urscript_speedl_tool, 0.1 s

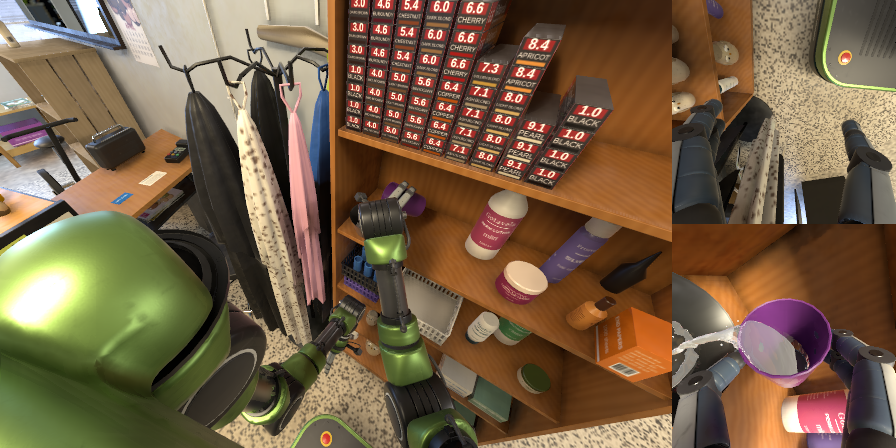R 170 431 524, 52 20 83, 40 -92 -3, 63, tips 0 -39 145, 12 41 147, -12 41 147. L 10 995 315, 0 100 0, -58 0 -82, 126, tips 0 75 145, 12 -74 147, -12 -74 147. Camera 1598, 0 71 71, 100 0 0

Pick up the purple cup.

speedl(in_tool([0.008, -0.004, 0.003, -0.05, 0.03, -0.11]), a=5) # right
rq_move(157) # right
set_thumb([0.000, 0.000, 0.000]) # right
set_index([0.000, 0.000, 0.000]) # right
set_middle([0.000, 0.000, 0.000]) # right
speedl(in_tool([0.000, 0.000, 0.000, 0.00, 0.00, 0.00]), a=5) # left
rq_move(0) # left
set_thumb([0.000, 0.000, 0.000]) # left
set_index([0.000, 0.000, 0.000]) # left
set_middle([0.000, 0.000, 0.000]) # left
